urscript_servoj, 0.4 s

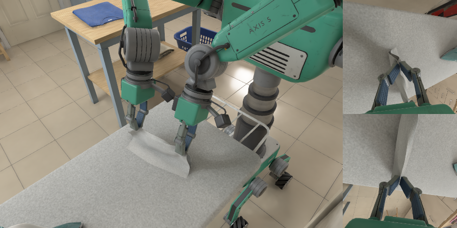R joints 118 10 63 82 -71 -65 -40, 593 -32 953, 26 7 -96, 93 26 27, 3. L joints 142 2 36 102 -65 -44 -2, 553 111 953, 42 11 -90, 87 24 43, 3. Torso joints 224. Camera 782 378 1413, -43 -57 -69, -78 63 -4
servoj([2.0625, 0.1694, 1.1037, 1.4228, -1.2438, -1.1300, -0.6963]) # right
rq_move(249) # right
servoj([2.4741, 0.0379, 0.6294, 1.7849, -1.1303, -0.7651, -0.0282]) # left
rq_move(249) # left
set_torso([0.224])

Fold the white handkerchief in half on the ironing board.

servoj([2.1405, 0.2524, 0.9975, 1.8085, -1.5141, -0.9185, -0.3270]) # right
rq_move(253) # right
servoj([2.5764, -0.1902, 0.5898, 2.0739, -1.6189, -0.6405, 0.7041]) # left
rq_move(254) # left
